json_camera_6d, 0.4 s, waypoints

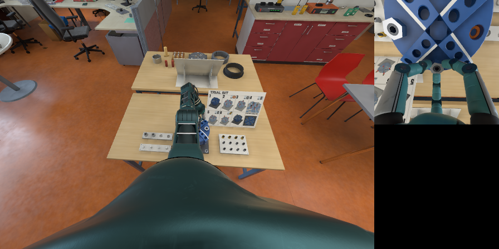R 65 -41 873, 0 53 85, -85 -44 28, 24, tips 0 -20 152, 18 10 151, -17 10 152. Camera 917, 0 -53 -85
{"arm": {"position": [0.065, -0.041, 0.873], "rotation": [-0.522, 0.726, -0.448, -0.853, -0.442, 0.277], "gripper": 0.024, "thumb": [0.000, -0.020, 0.152], "index": [0.018, 0.010, 0.151], "middle": [-0.017, 0.010, 0.152]}}

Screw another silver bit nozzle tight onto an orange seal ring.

{"arm": {"position": [0.062, -0.043, 0.869], "rotation": [-0.503, 0.733, -0.457, -0.864, -0.429, 0.263], "gripper": 0.009, "thumb": [0.000, -0.019, 0.151], "index": [0.016, 0.009, 0.150], "middle": [-0.015, 0.008, 0.151]}}
